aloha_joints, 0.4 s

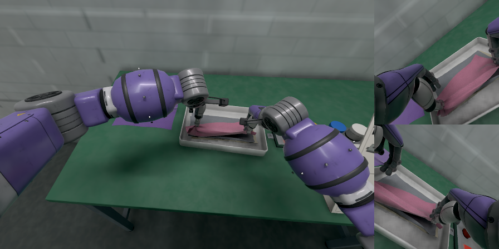R joints 54 29 -42 101 19 -76 40, 549 -121 68, 4 1 -100, 100 6 4, 0, tips 15 43 125, 25 49 125, 7 51 126, -10 43 55. L joints 82 28 -76 95 36 -79 69, 547 62 84, -10 -1 -100, -99 -6 10, 30, tips 15 -24 124, 24 -69 126, 6 -69 126, -10 -40 66. Torso joints 475. Base. Head 12 50. Camera 140 16 540, 63 13 -77, 21 -98 0
[1.430, 0.495, -1.324, 1.649, 0.633, -1.382, 1.196, 0.31, 0.015, -0.024, 0.124, 0.024, -0.069, 0.126, 0.006, -0.069, 0.126, -0.010, -0.040, 0.066, 0.938, 0.505, -0.734, 1.767, 0.334, -1.321, 0.702, 0.00, 0.015, 0.043, 0.125, 0.025, 0.049, 0.125, 0.007, 0.051, 0.126, -0.010, 0.043, 0.055, 0.475, 0.000, 0.000, 0.000, 0.209, 0.874]

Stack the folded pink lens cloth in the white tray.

[1.462, 0.526, -1.336, 1.713, 0.548, -1.374, 1.242, 0.31, 0.015, -0.024, 0.124, 0.024, -0.069, 0.125, 0.006, -0.070, 0.126, -0.010, -0.040, 0.065, 0.982, 0.512, -0.710, 1.816, 0.355, -1.382, 0.693, 0.00, 0.022, 0.091, 0.095, 0.015, 0.026, 0.112, 0.003, 0.026, 0.110, -0.010, 0.044, 0.055, 0.475, 0.000, 0.000, 0.000, 0.209, 0.873]
